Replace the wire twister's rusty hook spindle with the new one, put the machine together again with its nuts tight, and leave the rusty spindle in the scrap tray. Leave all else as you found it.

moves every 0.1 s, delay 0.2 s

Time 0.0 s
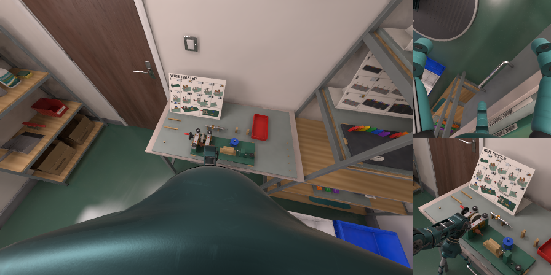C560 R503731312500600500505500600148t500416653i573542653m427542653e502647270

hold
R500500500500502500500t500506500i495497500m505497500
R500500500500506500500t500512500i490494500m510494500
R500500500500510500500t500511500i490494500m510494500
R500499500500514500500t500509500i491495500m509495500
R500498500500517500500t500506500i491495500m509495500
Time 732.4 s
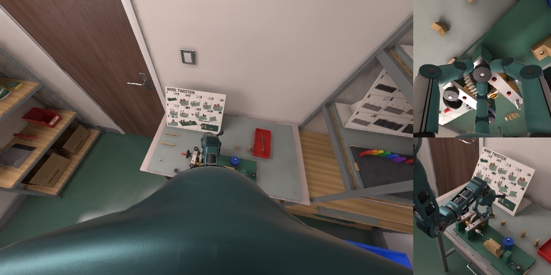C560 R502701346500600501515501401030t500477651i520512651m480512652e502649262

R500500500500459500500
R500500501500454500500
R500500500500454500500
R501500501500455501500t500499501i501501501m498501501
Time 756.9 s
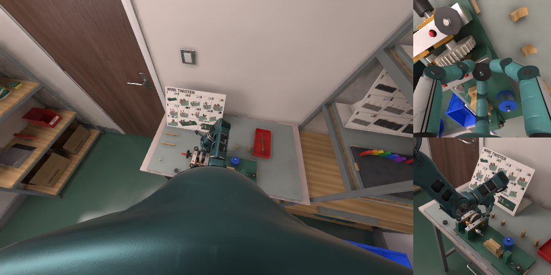C560 R502702345500600500593500536026t500479653i518511652m482511652e508641287

R501500499501543500500t500518491i479488487m522487486
R501499499500548500500t500519491i478487487m523487486
R500500500500548500500t500521488i475486484m525485483
R500500500500547500500t500524487i473484481m528484481
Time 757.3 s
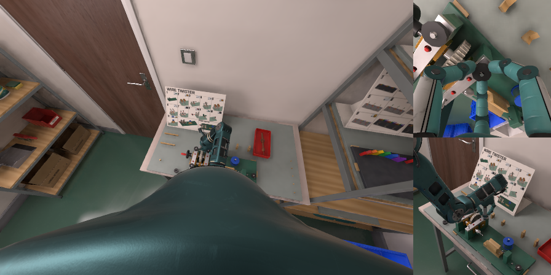C560 R502702345500600500600500499023t500480652i517510651m483510651e507644280

R500499500501547499500t500526485i470483479m531482478
R500499500501548499500t500526485i470482478m531482477
R500499500501548500500
R500499500500548500500
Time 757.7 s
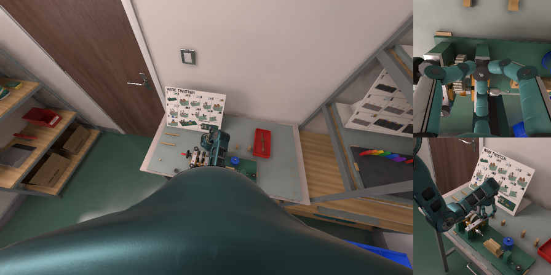C560 R502702345500600499575499434022t500481651i517510651m483510651e504647269

R500499500501537500500
R500499500501518500500
hold
Rt500524486i471483479
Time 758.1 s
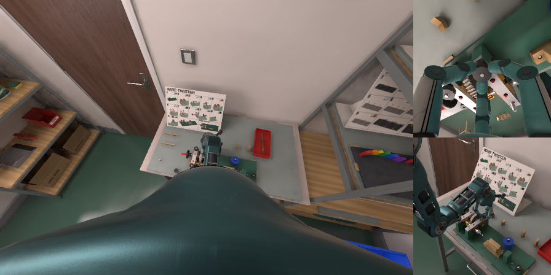C560 R502702345500600500519500402021t500482651i516509651m483510651e502649262

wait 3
R500498500
hold
hold
Rt500513494i484491491m517490490
Rt500499500i499500500m501500500
Ri501500500m499500500
Rt500499500i501501500m499500500
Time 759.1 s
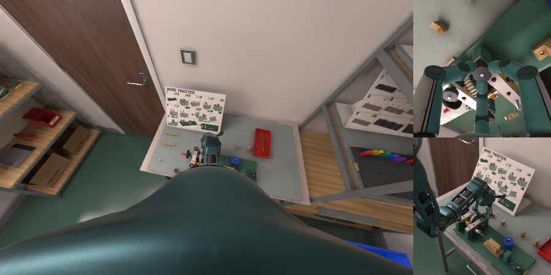C560 R502702345500600500515500401022t500482651i516510651m482510651e502649262

Rt500499499i501501499m499500499
Rt500498499i501501499m499501499
Rt500497499i502501499m498501499
Rt500497500i502501500m498501500
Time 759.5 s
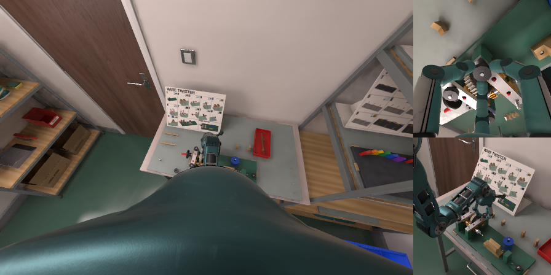C560 R502701345500600500515500401028t500479651i519511651m480512652e502649262

hold
Rt500498501i502501501m499501501
R500500500500490500500t500498501i502501501
R500500500500472500500t500498501i502501501m499501501
R499500500500459500500t500498501
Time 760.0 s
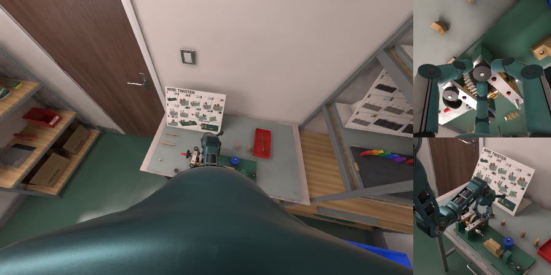C560 R502701345500600500515500401033t500476651i521512651m478513652e502649262

R500500501500455500500
R500500500500454500500
R500499500500455500500
R501500501500455500500
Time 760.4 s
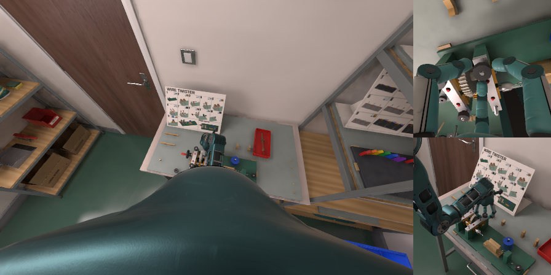C560 R501702345500600500563500422036t500473652i523513652m477513653e504648266

R501500501500455500500
R500500500499455500500
R500500500499455500500
R500500501500462500500
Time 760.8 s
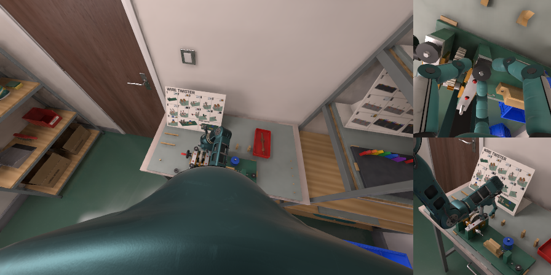C560 R502702345500600501598500479037t500473653i523513652m477513653e506645276

R500500501500475501500
R500500500499488500500
R500499500499496500500
hold
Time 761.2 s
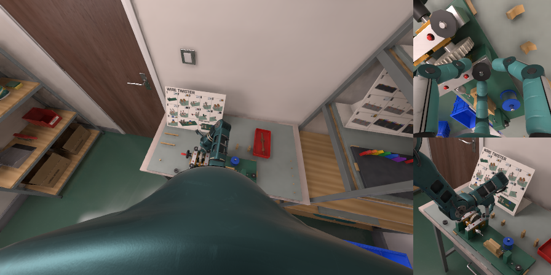C560 R501702345500600501594500533037t500473653i523513652m477513653e507641285

hold
Rt500505500i496498500m505497500
hold
Rt500505500m505497500
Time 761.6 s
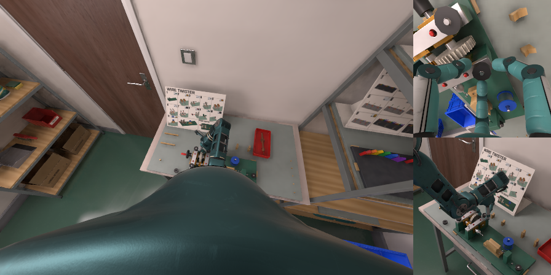C560 R501701345500600500593500536036t500473653i523513652m477513653e508641287

Rt500505500i496498500m504498500
Rt500506497i493496497m508495496
Rt500515493i483490491m519489489
Rt500519490i479488487m524486485
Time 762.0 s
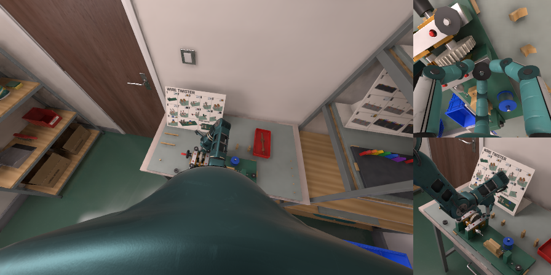C560 R501701345500600500593500536026t500478653i518511652m481511653e508641287

Rt500519490i479488486m524486484
R501500500500511500500i479488487m523486485
R501499500500529499500
R501499500500543499500t500521489i477487485m527484482
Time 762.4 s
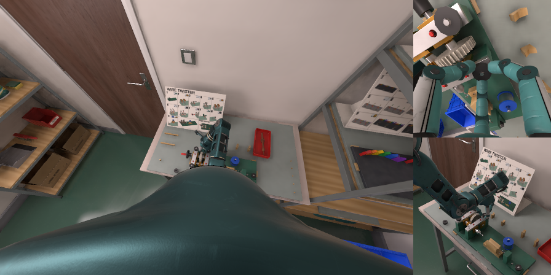C560 R501702345500600500594500534022t500480652i516509651m483510652e508641287

R501499500501548500500t500524486i473484481m531482478
R501499500501548500500t500527484i470483477m534480474
R501499500501548500500t500528483i468482475m535480472
R500499500501548500500i469482476
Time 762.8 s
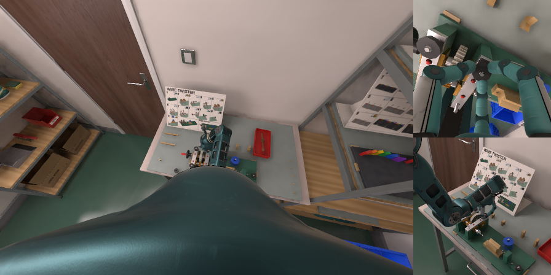C560 R502702345500600499596500473022t500480651i516509651m483510652e507645277

R500499499501548500500m536479471
R500499499501548500500i468482475
R500499499500548499500
R500499500501538499500t500515493i482490490m521488488
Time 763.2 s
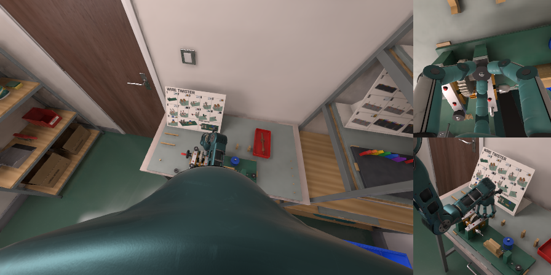C560 R502702345500600499555500417021t500481651i516509650m483510652e504648266

R500499500501519500500t500499500i499500500m501500500
Ri501500500m499500500
R500499501t500499500i501500500m499501500
Rt500499499i501501499m499500499
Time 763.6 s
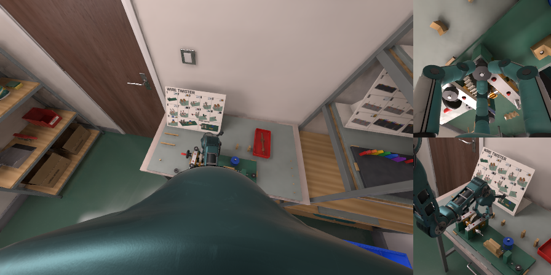C560 R502702345499600500515500401024t500479652i517510651m481511652e502649262

Rt500498499i501501499m499501499
Rt500497499i502501499m498501499
Rt500499500
R500500499500490500500
